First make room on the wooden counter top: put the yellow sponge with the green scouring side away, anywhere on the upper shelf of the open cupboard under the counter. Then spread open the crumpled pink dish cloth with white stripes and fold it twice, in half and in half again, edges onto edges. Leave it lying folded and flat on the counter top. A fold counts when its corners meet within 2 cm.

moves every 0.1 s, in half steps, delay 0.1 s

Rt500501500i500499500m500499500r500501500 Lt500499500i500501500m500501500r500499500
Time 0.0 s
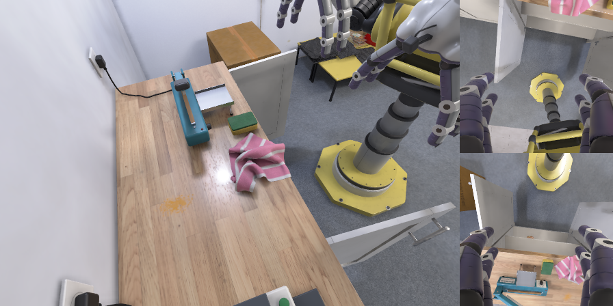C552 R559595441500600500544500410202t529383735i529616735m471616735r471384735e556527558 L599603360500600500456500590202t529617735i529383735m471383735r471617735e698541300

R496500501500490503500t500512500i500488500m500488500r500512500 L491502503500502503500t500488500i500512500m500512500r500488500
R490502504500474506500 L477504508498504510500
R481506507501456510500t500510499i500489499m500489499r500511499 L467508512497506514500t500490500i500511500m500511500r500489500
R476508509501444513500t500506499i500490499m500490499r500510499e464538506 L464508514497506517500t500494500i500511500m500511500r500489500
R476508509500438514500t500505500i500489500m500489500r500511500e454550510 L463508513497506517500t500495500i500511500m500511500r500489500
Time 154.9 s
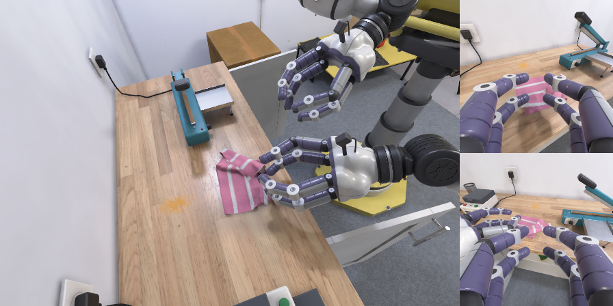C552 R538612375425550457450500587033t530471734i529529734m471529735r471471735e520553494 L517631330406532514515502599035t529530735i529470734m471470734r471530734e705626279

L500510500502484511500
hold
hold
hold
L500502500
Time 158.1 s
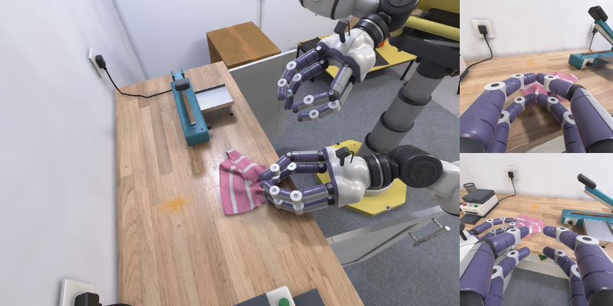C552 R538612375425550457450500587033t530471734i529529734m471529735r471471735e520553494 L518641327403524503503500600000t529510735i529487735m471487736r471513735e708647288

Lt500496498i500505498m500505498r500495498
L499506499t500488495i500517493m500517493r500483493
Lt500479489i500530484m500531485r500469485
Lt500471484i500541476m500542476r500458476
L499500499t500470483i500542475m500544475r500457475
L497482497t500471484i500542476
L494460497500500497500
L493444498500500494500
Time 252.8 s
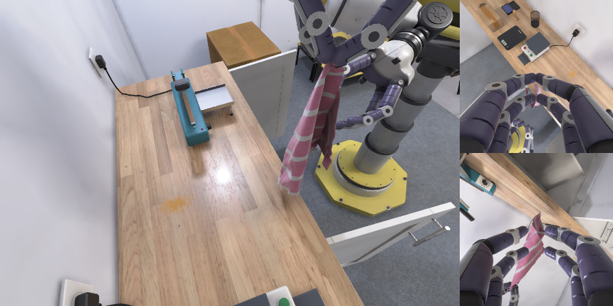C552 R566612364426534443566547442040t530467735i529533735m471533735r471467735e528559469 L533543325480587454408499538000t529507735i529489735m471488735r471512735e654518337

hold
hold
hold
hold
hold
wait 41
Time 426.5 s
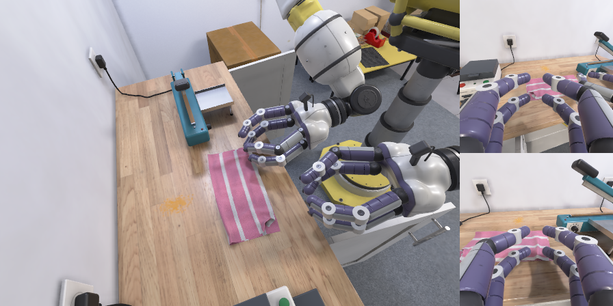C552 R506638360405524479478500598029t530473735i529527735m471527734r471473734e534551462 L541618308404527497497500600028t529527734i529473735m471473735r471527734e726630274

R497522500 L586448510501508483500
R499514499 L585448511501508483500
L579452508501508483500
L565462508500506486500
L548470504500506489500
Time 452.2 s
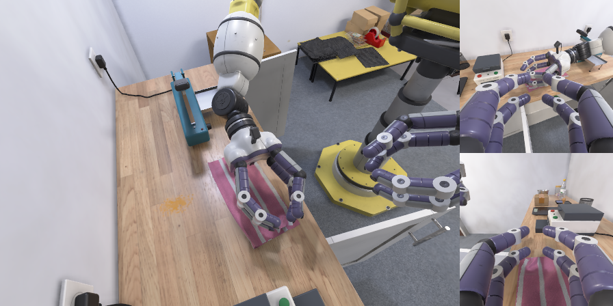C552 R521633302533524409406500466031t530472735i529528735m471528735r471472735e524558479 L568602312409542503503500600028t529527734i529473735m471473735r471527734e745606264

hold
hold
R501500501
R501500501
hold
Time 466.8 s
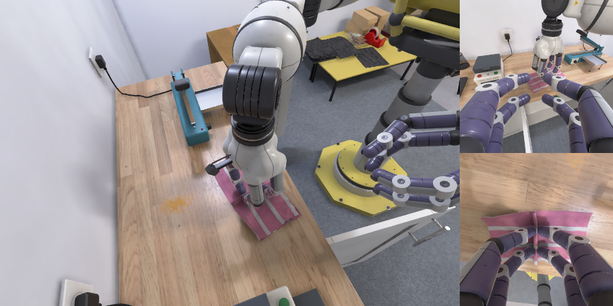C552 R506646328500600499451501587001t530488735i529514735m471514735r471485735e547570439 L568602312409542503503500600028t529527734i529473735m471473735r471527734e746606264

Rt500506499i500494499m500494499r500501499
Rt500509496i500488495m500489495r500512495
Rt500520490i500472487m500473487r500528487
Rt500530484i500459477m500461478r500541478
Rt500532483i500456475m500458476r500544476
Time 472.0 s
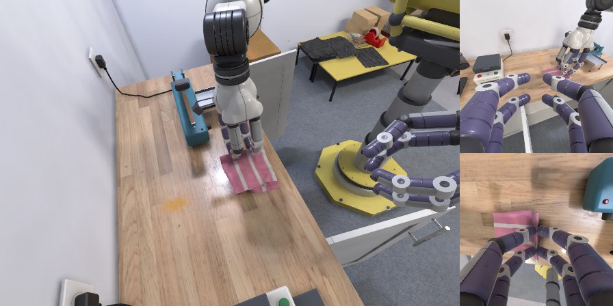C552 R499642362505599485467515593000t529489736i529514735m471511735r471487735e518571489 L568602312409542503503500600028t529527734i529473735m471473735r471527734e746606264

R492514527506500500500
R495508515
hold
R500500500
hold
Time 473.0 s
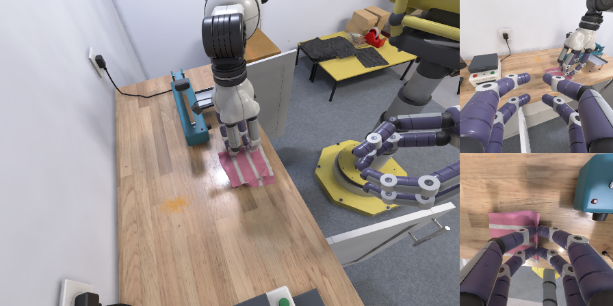C552 R497645366504599488467512594000t529489736i529514735m471511735r471487735e518572491 L564607316408540502503500600028t529527734i529473735m471473735r471527734e743610265

L457564560500498511500
L454564559500498511500
L454564559500498511500
L457562557500498511500
L457566560501498513500
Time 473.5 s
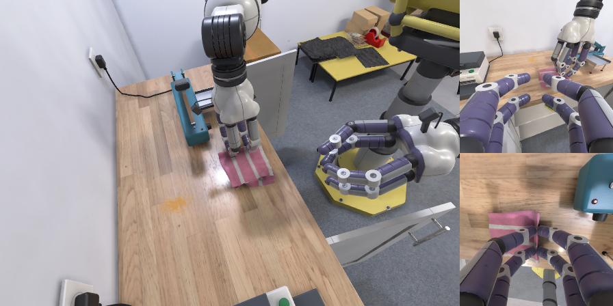C552 R497645366504599488467512594000t529489736i529514735m471511735r471487735e518572491 L552623330405532501501500600028t529527734i529473735m471473735r471527734e731628272

L459560555501498513500
L468548544500498508500e473588556
L478530532498498507500e481598567
L485522522500498506500e489616587
L493516513e495592573
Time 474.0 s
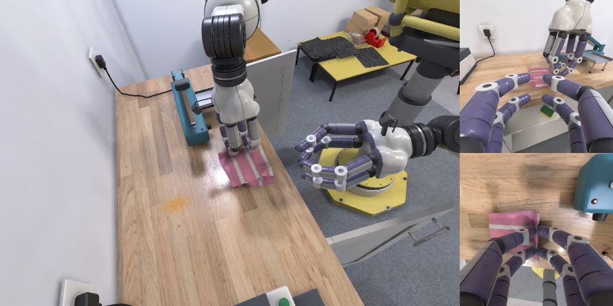C552 R497645366504599488467513594000t529489736i529514735m471511735r471487735e518572491 L543634341403525500501500600028t529527734i529473735m471473735r471527734e723650286

Le499546537
L499500501
hold
hold
hold
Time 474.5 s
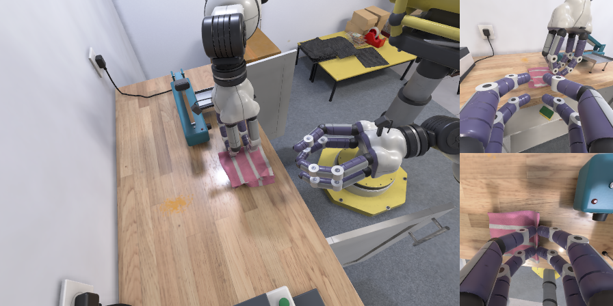C552 R497645366504599488467513594000t529489736i529514735m471511735r471487735e518572491 L543636342403524500500500600028t529527734i529473735m471473735r471527734e722662295

R503482492501500501500
R505462482504500502500
R509446472506500503500
R511446471506500503500
R509450469506500503500
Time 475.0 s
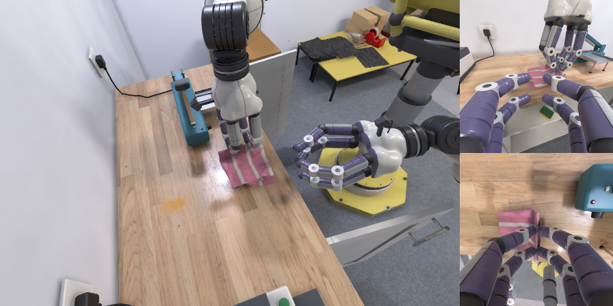C552 R499636362503599490467510594000t529489736i529514735m471511735r471487735e519568486 L543636342403524499499500600028t529527734i529473735m471473735r471527734e722662295

R512452466506500503500
R515454461506500503500
R517454457506500503500
R517458457507500504500
R518462455507500504500
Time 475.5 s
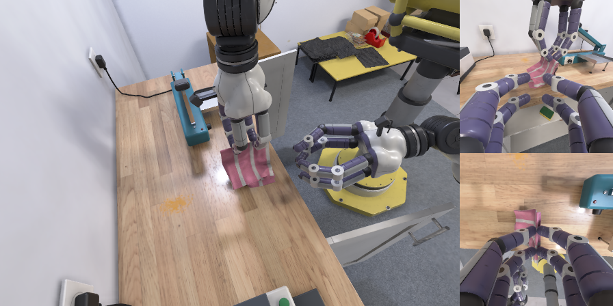C552 R502624353503600495467505594000t529489736i529514735m471511735r471487735e526560472 L543636342403524499499500600028t529527734i529473735m471473735r471527734e722662295

R518460455
R518458458504500504500
R518456464
R517452465501500504500
R514454474
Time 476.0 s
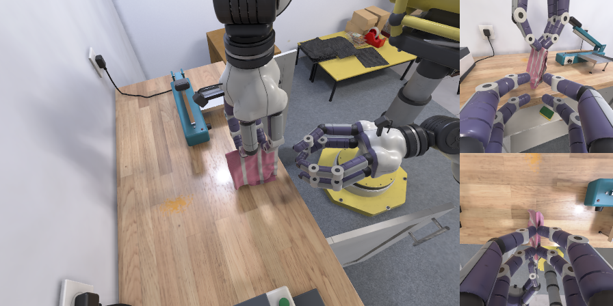C552 R507613342501600499466501594000t529489736i529514735m471511735r471487735e538554455 L542636342403524499499500600028t529527734i529473735m471473735r471527734e721662295

R512462481
R506478489
hold
hold
hold
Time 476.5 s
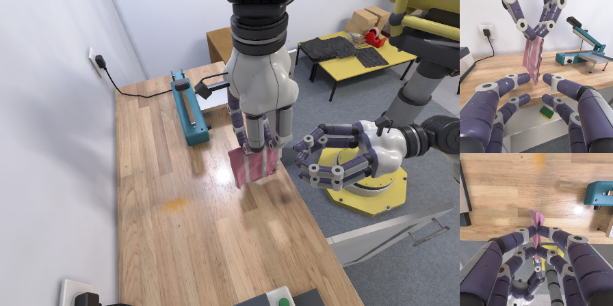C552 R509606339500600500466500594000t529489736i529514735m471511735r471487735e544549449 L543636342403524499499500600028t529527734i529473735m471473735r471527734e722662295

hold
hold
hold
hold
hold
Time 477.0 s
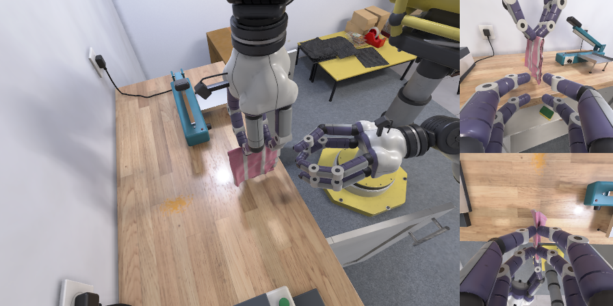C552 R508606339500600499466501594000t529489736i529514735m471511735r471487735e543549449 L543636342403524500500500600028t529527734i529473735m471473735r471527734e722662295

hold
hold
hold
hold
hold
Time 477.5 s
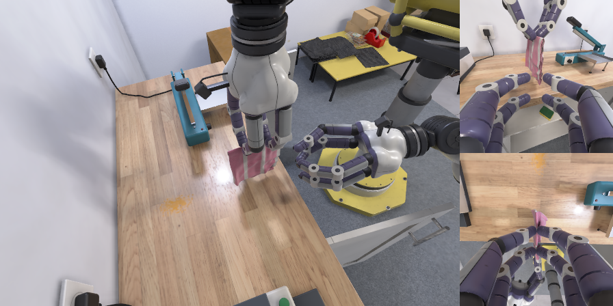C552 R509606339500600499466501594000t529489736i529514735m471511735r471487735e543549449 L543636342403524500500500600028t529527734i529473735m471473735r471527734e722662295

hold
hold
hold
hold
hold
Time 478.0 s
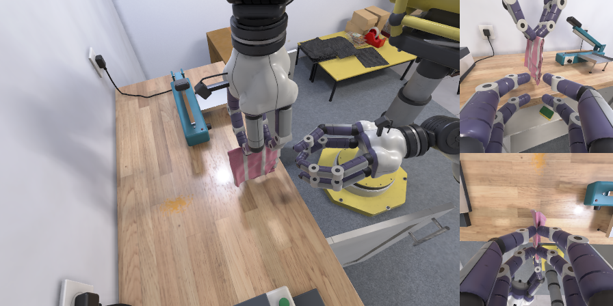C552 R509606339500600499466501594000t529489736i529514735m471511735r471487735e543549449 L543636342403524500499500600028t529527734i529473735m471473735r471527734e722662295

hold
hold
hold
hold
hold
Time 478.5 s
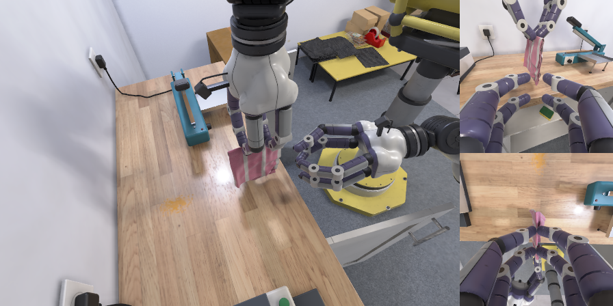C552 R509606339500600499466501594000t529489736i529514735m471511735r471487735e543549449 L543636342403524500500500600028t529527734i529473735m471473735r471527734e722662295

hold
hold
hold
hold
hold
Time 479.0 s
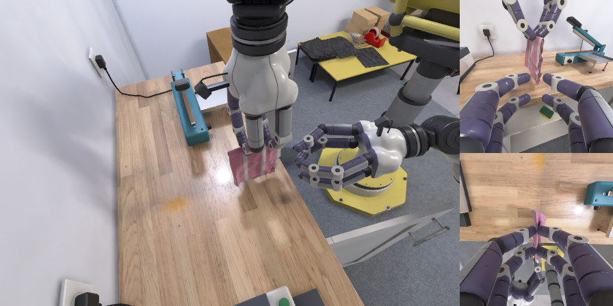C552 R509606339500600499466501594000t529489736i529514735m471511735r471487735e543549449 L543636342403524500500500600028t529527734i529473735m471473735r471527734e722662295

hold
hold
hold
hold
hold
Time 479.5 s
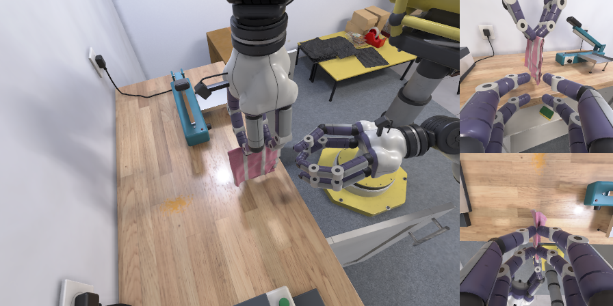C552 R509606339500600499466501594000t529489736i529514735m471511735r471487735e543549449 L543636342403524500500500600028t529527734i529473735m471473735r471527734e722662295

hold
hold
hold
hold
hold
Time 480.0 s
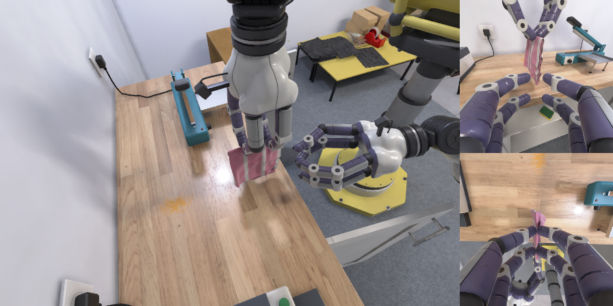C552 R509606339500600499466501594000t529489736i529514735m471511735r471487735e543549449 L543636342403524500500500600028t529527734i529473735m471473735r471527734e722662295

hold
hold
hold
hold
hold
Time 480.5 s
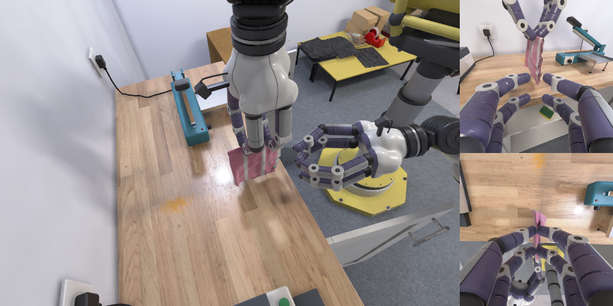C552 R509606339500600499466501594000t529489736i529514735m471511735r471487735e543549449 L543636342403524500500500600028t529527734i529473735m471473735r471527734e722662295

hold
hold
hold
hold
R499510490
R498522480
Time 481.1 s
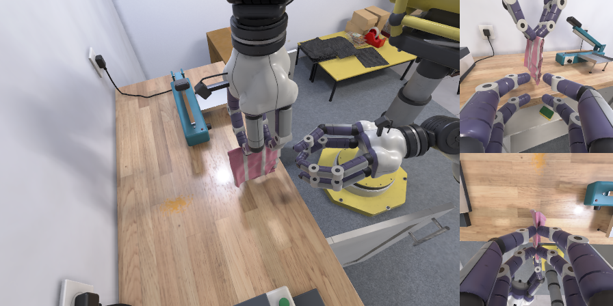C552 R509606339500600499466501594000t529489736i529514735m471511735r471487735e543549449 L543636342403524500500500600028t529527734i529473735m471473735r471527734e722662295

R502526470
R507518466501500501500
R512510464
R512508461
R510510464
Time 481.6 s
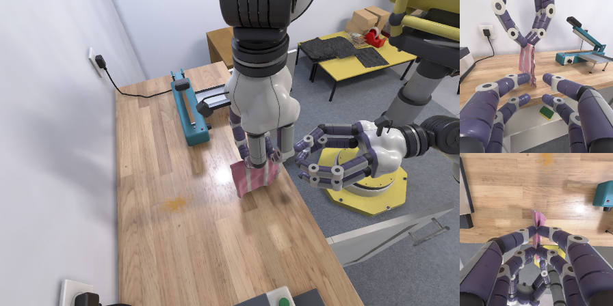C552 R510611332501600500466500594000t529489736i529514735m471511735r471487735e551552439 L543636342403524499499500600028t529527734i529473735m471473735r471527734e722662295

R509508469
R506504480
hold
hold
hold
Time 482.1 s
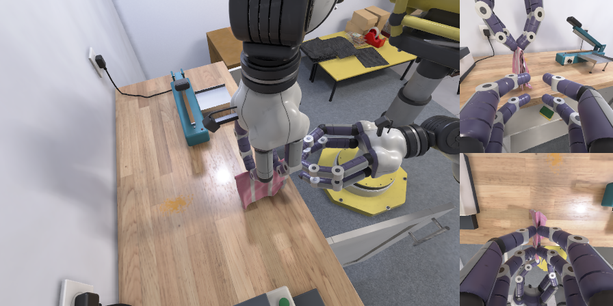C552 R512613326500600500466500594000t529489736i529514735m471511735r471487735e561553430 L543636342403524499499500600028t529527734i529473735m471473735r471527734e722662295

hold
hold
R499500499
R497500497
hold
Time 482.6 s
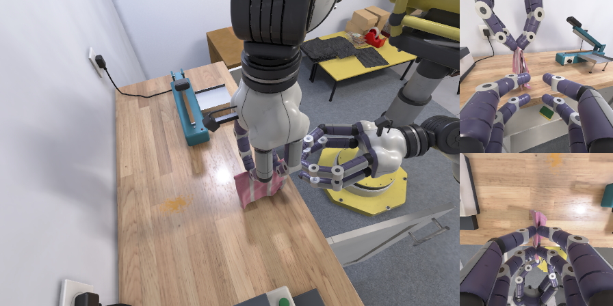C552 R511613326500600500466500594000t529489736i529514735m471511735r471487735e560553430 L543636342403524500500500600028t529527734i529473735m471473735r471527734e722662295

hold
hold
hold
hold
R498504510
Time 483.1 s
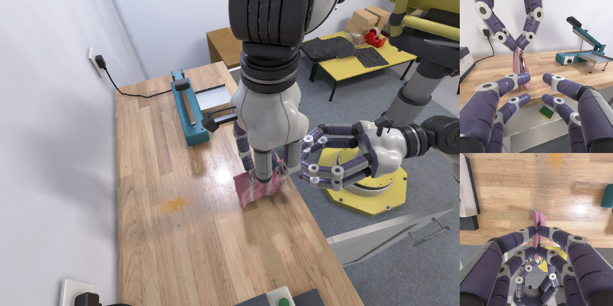C552 R511613325500600500466500594000t529489736i529514735m471511735r471487735e561553429 L543636342403524499499500600028t529527734i529473735m471473735r471527734e722662295

R494508520
R488510528
R491510528
R495514524
R495518521
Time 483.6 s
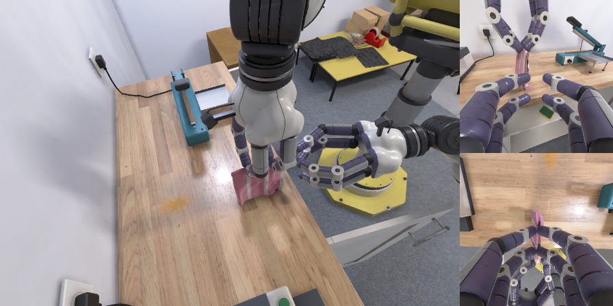C552 R510615330498600500466499594000t529489736i529514735m471511735r471487735e551553438 L543636342403524500500500600028t529527734i529473735m471473735r471527734e722662295

R494524517
R495526513
R498524510
R498522510
R497514508
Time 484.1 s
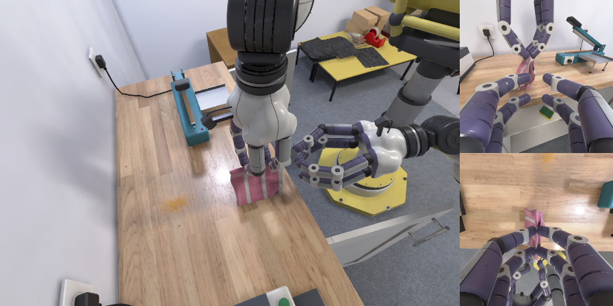C552 R509621334499600500466500594000t529489736i529514735m471511735r471487735e545556445 L543636342403524500500500600028t529527734i529473735m471473735r471527734e722662295

hold
R501500499
R501500499
hold
hold
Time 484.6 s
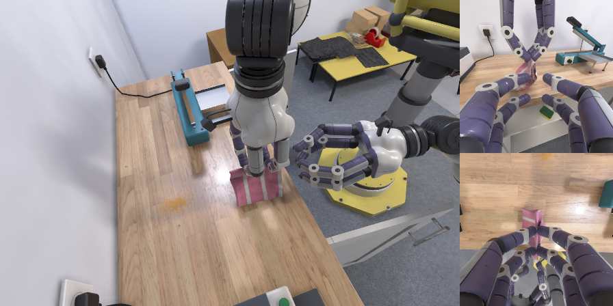C552 R508622335500600500466500594000t529489736i529514735m471511735r471487735e543557446 L543636342403524499499500600028t529527734i529473735m471473735r471527734e722662295

hold
hold
hold
R497480506
R497458511
R494438522
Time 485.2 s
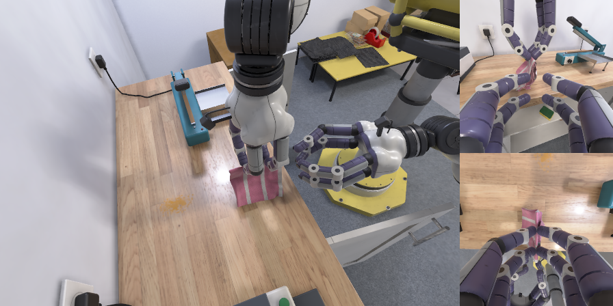C552 R508620335500600500466500594000t529489736i529514735m471511735r471487735e543557446 L542636342403524500499500600028t529527734i529473735m471473735r471527734e722662295

R490436534
R481450553
R477472569
R472488578
R474496580
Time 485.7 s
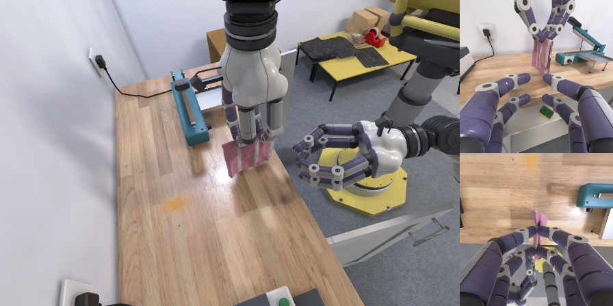C552 R504608348498600499466500594000t529489736i529514735m471511735r471487735e537550457 L543636342403524500500500600028t529527734i529473735m471473735r471527734e722662295

R475498581
R476498580
R475500578
R475500576
R480500563
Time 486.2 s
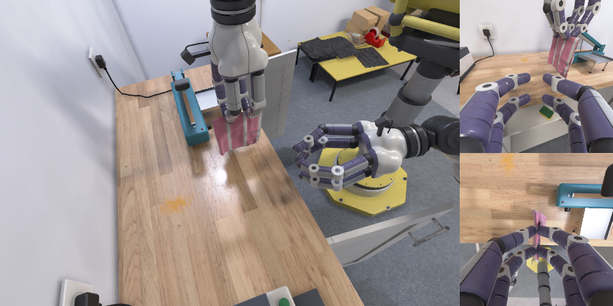C552 R497607369498600499466501594000t529489736i529514735m471511735r471487735e525551480 L543636342403524500500500600028t529527734i529473735m471473735r471527734e722662295

R486500546
R494502525
R498504507
R502512490
R505520479 L497500500
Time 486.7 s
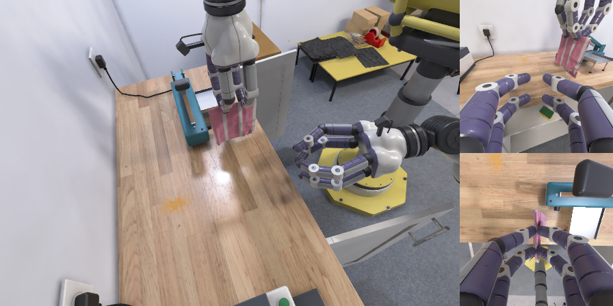C552 R495607377500600499466501594000t529489736i529514735m471511735r471487735e521552489 L543636342403524500500500600028t529527734i529473735m471473735r471527734e722662295

R509520472 L482500498500504500500
R511514468 L466498496500510497500
R511510465 L455498496499512496500
R511510465 L452496499499514496500
R510510466 L450498500500514494500
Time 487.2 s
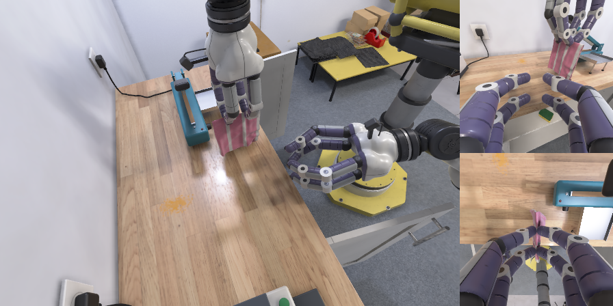C552 R497611369500600500466500594000t529489736i529514735m471511735r471487735e524553482 L535636342404526505506501600028t529527734i529473735m471473735r471527734e718657293

R509510472 L451496497500514494500
R503510494 L451496497500514494500
R495510515e491498528 L451496497500514494500
R491510528 L452498499499514496500
R491512528 L451496497499514496500
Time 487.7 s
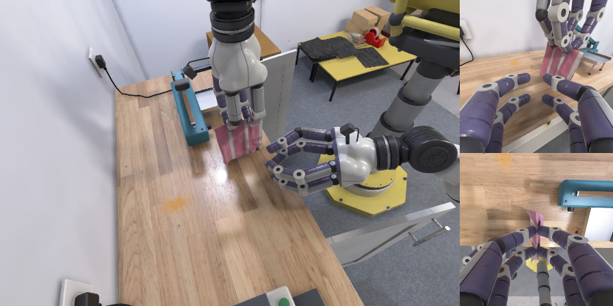C552 R498614367499600501466499594000t529489736i529514735m471511735r471487735e525554478 L522635342406530517518500598028t529527734i529473735m471473735r471527734e708644287

R494518522 L452498496500512494500
R494524517 L452496496500512494500
R495526515 L456498497499512496500
R497526511 L461496496499510496500
R497516506 L477498496500506497500
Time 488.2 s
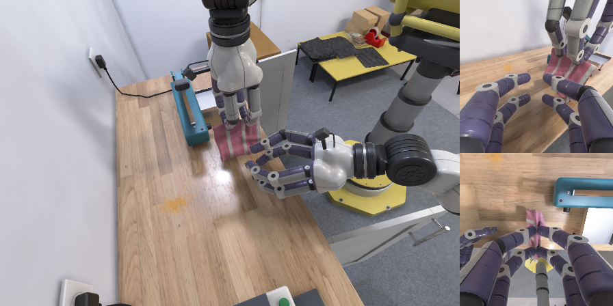C552 R497620372500600500466500594000t529489736i529514735m471511735r471487735e522556485 L509635342410533527529500596028t529527734i529473735m471473735r471527734e697630285

L493498498
hold
hold
hold
hold
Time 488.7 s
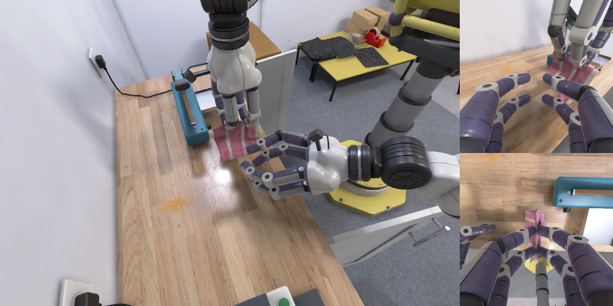C552 R496621372500600500466500594000t529489736i529514735m471511735r471487735e521557486 L508635342410534529530500595028t529527734i529473735m471473735r471527734e694627285

R501500501
L500500503
hold
hold
hold
R499500501494500497500 L488504508500508503500
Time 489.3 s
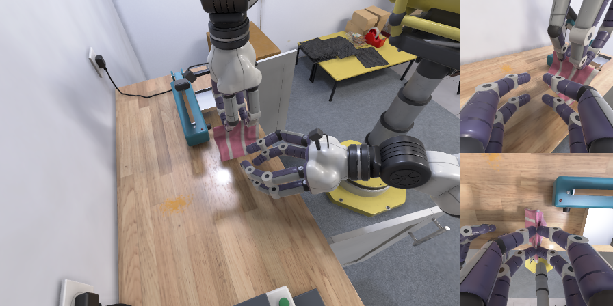C552 R496621373500600500466500594000t529489736i529514735m471511735r471487735e521557486 L508635342410534528530500595028t529527734i529473735m471473735r471527734e694627285

R500498503487500495500 L475506518500516506500
R497498506485500495500 L468508522500520508500
R498498504483500494500 L468508522500520508500
R500498503483500494500 L470508517500520508500
R497500503486500494500 L468508522500520508500
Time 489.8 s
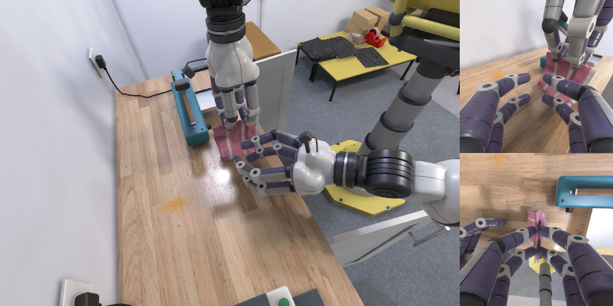C552 R496620373503599490466510594000t529489736i529514735m471511735r471487735e518560494 L502636347413530540543502590028t529527734i529473735m471473735r471527734e689625287

R497498503490500495500 L468510525500516508500
L471510525501512507500
L479510525501506504500
L485508525
L489510521
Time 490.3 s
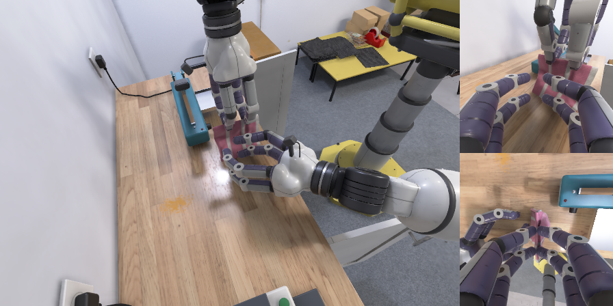C552 R496620373505598483467517593000t529489736i529514735m471511735r471487735e517562500 L495638354419524553556505583028t529527734i529473735m471473735r471527734e679633298

L492512515
L495516510
L500516506500500500500
L500512503
Lr500501501
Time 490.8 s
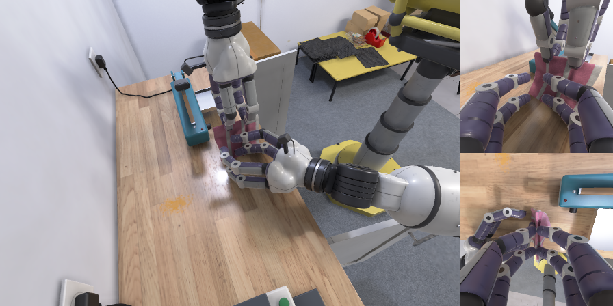C552 R496620373506598483467518593000t529489736i529514735m471511735r471487735e517562499 L493641358418524552555505583028t529527734i529473735m471473735r471527734e678635300

hold
hold
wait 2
R503500489 L503504486
R508500476 L508504473499498501500r500502501
R511502468 L512504464499496501500
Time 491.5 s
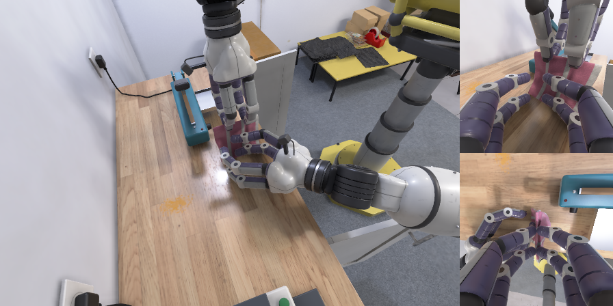C552 R496620372506598483467518593000t529489736i529514735m471511735r471487735e517562499 L493641357418524553555504583028t529527734i529473735m471473735r471527735e678635300

R509502469 L512504464
R507502472 L511504465500498500500
R508502471 L511504465500498500500r500499500
R509502469 L512504464499498499500
R511500471 L512504464499498499500
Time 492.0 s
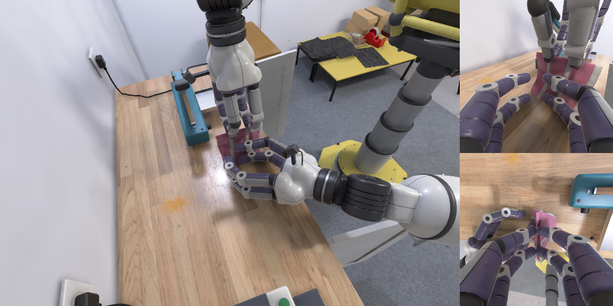C552 R499621364506598484467517593000t529489736i529514735m471511735r471487735e519562491 L496641348417523550553504585028t529527734i529473735m471473735r471529735e683636297

R508500473 L511504468499496501500r500499499
R506500475 L509504469r500499499
R506500483 L508504479r500499499
L503504489499500499500
R499500501 Lr500499500
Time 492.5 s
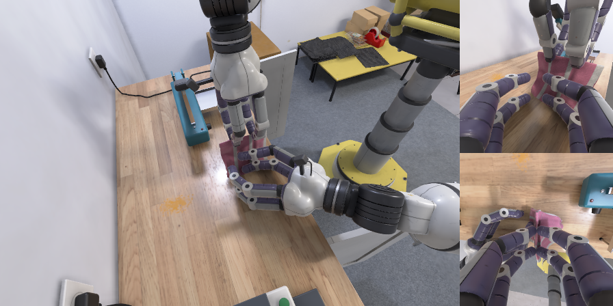C552 R501621358506599484467517593000t529489736i529514735m471511735r471487735e521561484 L499641340416523548551505586028t529527734i529473735m471473735r471527734e687636294

hold
hold
hold
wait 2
R502508490 L506504483500496500500e512494489
R503516483503500500500 L512504466500494500500e523492481
